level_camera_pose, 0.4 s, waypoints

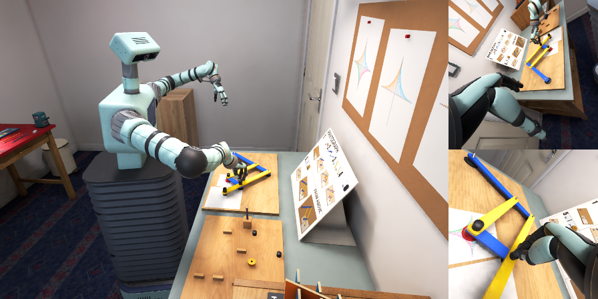R 39 668 977, 1 100 0, 84 -1 54, 0, tips 11 41 102, 17 37 104, 3 40 104. L -47 461 1476, 0 100 0, -57 0 82, 81, tips 13 10 103, 18 -89 104, 3 -90 105. Base. Camera 734, -2 46 89, 100 5 0
R510667494501600500584499554000t500500500i500500500m500500500 L488615619500600500443500582081t500500500i500500500m500500500 B500500500

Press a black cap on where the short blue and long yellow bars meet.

R510667494500600500584500554000t502489500i501511501m501512501 L489615619500600500443500582081
